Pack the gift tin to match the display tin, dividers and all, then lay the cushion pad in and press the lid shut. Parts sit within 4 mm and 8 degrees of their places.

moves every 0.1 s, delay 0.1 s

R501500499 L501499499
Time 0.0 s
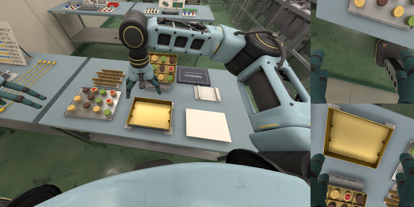C557 R488583321500600500401500483112t519434631i519566631m481566631r481434631e564539314 L382575297500600500599500517112t519566631i519434631m481434631r481566631e375542224 E491556

B501502496
B504506486
B508512471
B513519457
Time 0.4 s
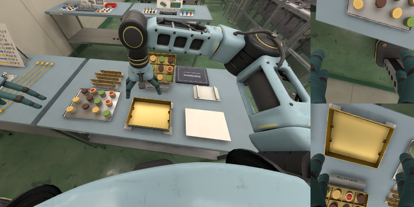C557 R488583321500600500401500483112t519434631i519566631m481566631r481434631e563539315 L382575298500600500599500517112t519566631i519434631m481434631r481566631e375543224 E491556

R500500501 B517524444
B520528435
B522530428
B523532424
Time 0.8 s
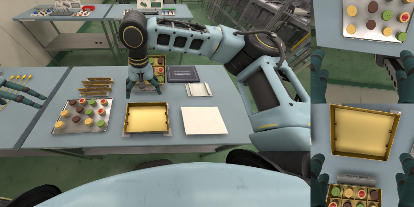C557 R488583321500600500401500483112t519434631i519566631m481566631r481434631e563539315 L382575298500600500599500517112t519566631i519434631m481434631r481566631e377542221 E491556

B524532423
B523531426
L502499499 B521528432
B518525440
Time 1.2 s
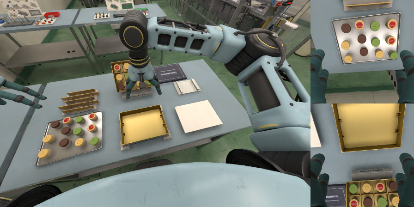C557 R489583321500600500401500483112t519434631i519566631m481566631r481434631e564539315 L383575297500600500599500517112t519566631i519434631m481434631r481566631e377542221 E491556

B515521451
B511515464
B506509479
hold
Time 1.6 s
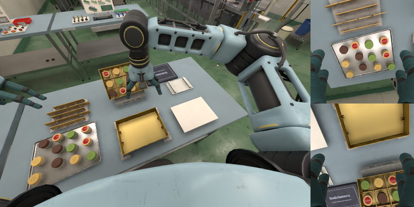C557 R489583320500600500401500483112t519434631i519566631m481566631r481434631e565539314 L383575297500600500599500517112t519566631i519434631m481434631r481566631e376542223 E491556

hold
hold
hold
hold
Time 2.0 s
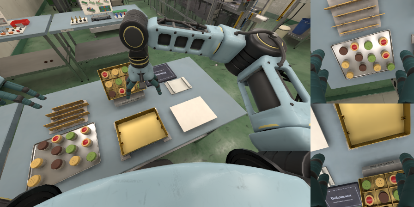C557 R488583321500600500401500483112t519434631i519566631m481566631r481434631e564539314 L382575297500600500599500517112t519566631i519434631m481434631r481566631e375543225 E491556

hold
hold
hold
E501500
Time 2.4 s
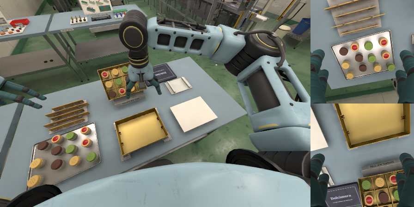C557 R488583320500600500401500483112t519434631i519566631m481566631r481434631e564539314 L382575297500600500599500517112t519566631i519434631m481434631r481566631e375542224 E491556

E514496
E541489
E570481
E587477
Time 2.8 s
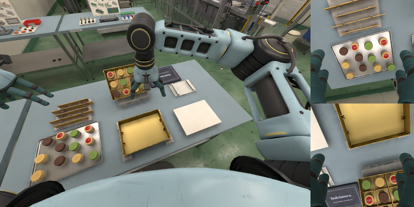C555 R496584321500600500400500491112t519434631i519566631m481566631r481434631e571539308 L388576307500600500600500509112t519566631i519434631m481434631r481566631e375543235 E496555

E581478
E556485
hold
hold
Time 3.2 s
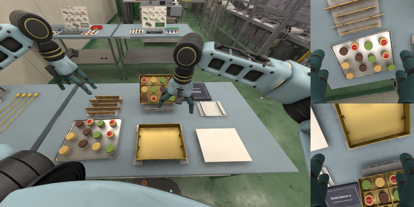C551 R524585317500600500403500522112t519434631i519566631m481566631r481434631e591541282 L417577337500600500598500478112t519566631i519434631m481434631r481566631e382544272 E514550

hold
hold
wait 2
R508502495500496500500t500506500i500494500m500494500r500506500 L501505501500506500500t500494500i500506500m500506500r500494500
R517505491500491500500t500512500i500488500m500488500r500512500 L501512503500512500500t500488500i500512500m500512500r500488500
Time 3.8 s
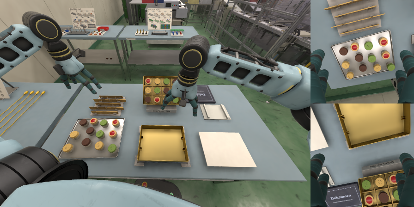C550 R526585317500600500403500525112t519434631i519566631m481566631r481434631e592541280 L419577339500600500597500475112t519566631i519434631m481434631r481566631e383545275 E515550

R530510485500483500500t500511500i500489500m500489500r500511500 L501522507500522500500t500488500i500512500m500512500r500488500
R541514480500477500500t500511500i500489500m500489500r500511500 L501529510500530500500t500489500i500511500m500511500r500489500
R549517476500472500500t500511500i500489500m500489500r500511500 L501534512501535500500t500489500i500511500m500511500r500489500
R554518474500469500500t500510500i500490500m500490500r500510500 L500537513501538500500t500489500i500511500m500511500r500489500
